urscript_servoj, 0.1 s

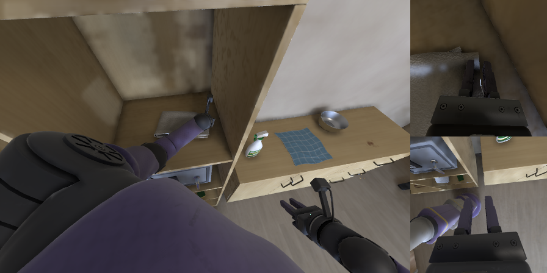R joints 49 69 -96 128 22 -34 -139, 272 -124 1300, 44 43 -79, 71 -71 0, 20. L joints 20 24 -17 67 0 -41 -149, 461 288 1241, 69 25 -68, 24 -96 -11, 14. Torso joints 835. Head 35 55. Camera 74 41 1748, 47 33 -82, 57 -82 0
servoj([0.8590, 1.2061, -1.6734, 2.2368, 0.3886, -0.5953, -2.4224]) # right
rq_move(182) # right
servoj([0.3463, 0.4152, -0.3028, 1.1665, -0.0085, -0.7126, -2.5921]) # left
rq_move(204) # left
set_torso([0.835])
set_head([0.6092, 0.9598])

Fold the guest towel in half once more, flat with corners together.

servoj([0.8599, 1.2057, -1.6735, 2.2366, 0.3898, -0.5956, -2.4230]) # right
servoj([0.3413, 0.4203, -0.3007, 1.1616, 0.0020, -0.6973, -2.5923]) # left
rq_move(225) # left
